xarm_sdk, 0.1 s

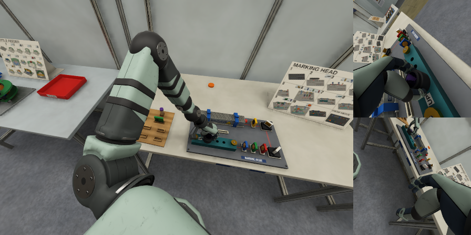R 321 -484 183, 0 0 -100, 57 82 0, 51, tips 12 8 104, 20 71 105, 5 71 105, -8 34 56. L 466 136 69, 0 0 -100, -61 79 0, 41, tips 13 -13 104, 21 -65 105, 5 -66 105, -8 -36 47. Base. Head 40 52. Camera 110 48 653, 47 40 -78, 64 -76 0
right.set_servo_cartesian([321.3, -484.1, 182.8, 179.9, 0.1, 144.9])
right.set_gripper_position(534)
right.move_thumb(12.3, 7.6, 104.4)
right.move_index(20.1, 70.8, 105.3)
right.move_middle(5.0, 70.9, 105.3)
right.move_ring(-8.2, 33.9, 55.6)
left.set_servo_cartesian([465.9, 135.7, 69.0, -179.9, 0.0, -142.1])
left.set_gripper_position(429)
left.move_thumb(12.7, -12.6, 104.2)
left.move_index(20.5, -65.4, 105.2)
left.move_middle(5.2, -66.4, 104.8)
left.move_ring(-8.2, -35.9, 47.0)
base.move(0.0, 0.0, 0.0)
head.move(40.1, 51.6)

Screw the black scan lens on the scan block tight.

right.set_servo_cartesian([321.9, -484.5, 182.5, 179.9, 0.0, 144.9])
right.set_gripper_position(539)
right.move_thumb(12.4, 6.8, 104.5)
right.move_index(20.2, 70.9, 105.3)
right.move_middle(5.0, 71.1, 105.3)
right.move_ring(-8.2, 33.8, 55.7)
left.set_servo_cartesian([465.9, 136.0, 66.5, -180.0, -0.1, -170.9])
left.set_gripper_position(272)
left.move_thumb(14.0, -36.2, 99.0)
left.move_index(19.0, -54.7, 103.5)
left.move_middle(4.9, -54.9, 102.1)
left.move_ring(-8.2, -35.5, 47.4)
base.move(0.1, 0.0, 0.0)
